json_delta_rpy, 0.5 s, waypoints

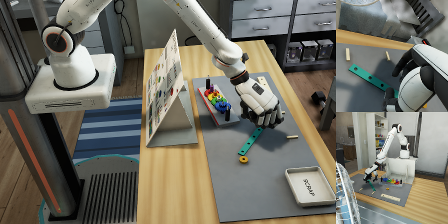R 727 -167 46, 0 0 -100, 78 -62 0, 18, tips 24 39 155, 24 95 157, 9 62 105, -14 57 93, -31 55 84. Base. Camera 427 -1044 842, -2 78 -63, 100 -3 -7

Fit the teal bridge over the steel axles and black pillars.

{"arm": {"position": {"x": 0.8, "y": 0.7, "z": -35.7}, "grip": 0.14, "thumb": {"thumb_x": 0.1, "thumb_y": -0.2, "thumb_z": 0.0}, "index": {"index_x": -0.3, "index_y": 0.0, "index_z": -0.1}, "middle": {"middle_x": 0.4, "middle_y": -0.3, "middle_z": -0.6}, "ring": {"ring_x": -0.1, "ring_y": 0.3, "ring_z": -0.3}, "little": {"little_x": 0.8, "little_y": 0.9, "little_z": -0.6}}}
